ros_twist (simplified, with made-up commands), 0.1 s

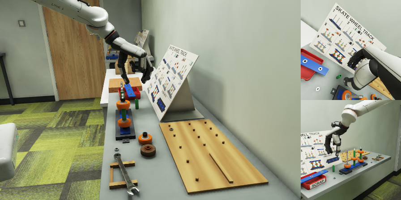R 685 73 946, 3 -2 -100, 94 -33 3, 52, tips 21 30 177, 34 103 178, 9 104 178, -14 57 94, -30 56 85. Base. Camera 313 -785 1192, 43 83 -35, 88 -47 -2

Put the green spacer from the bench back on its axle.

twist: {linear: {x: -0.002, y: 0.006, z: -0.198}, angular: {x: 0.00, y: 0.00, z: 0.00}}
gripper: {position: 0.052}
thumb: {thumb_x: 0.000, thumb_y: 0.000, thumb_z: 0.000}
index: {index_x: 0.000, index_y: 0.000, index_z: 0.000}
middle: {middle_x: 0.000, middle_y: 0.000, middle_z: 0.000}
ring: {ring_x: 0.000, ring_y: 0.000, ring_z: 0.000}
little: {little_x: 0.000, little_y: 0.000, little_z: 0.000}
cmd_vel: {linear: {x: 0.000, y: 0.000}, angular: {z: 0.00}}
